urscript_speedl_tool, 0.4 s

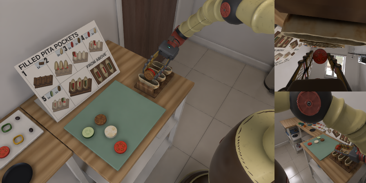R 67 727 709, -60 27 -76, 80 18 -57, 52. Camera 1635, 0 78 63, 100 0 0

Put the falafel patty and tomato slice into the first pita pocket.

speedl(in_tool([-0.002, -0.001, 0.005, 0.00, 0.00, 0.00]), a=5)
rq_move(170)
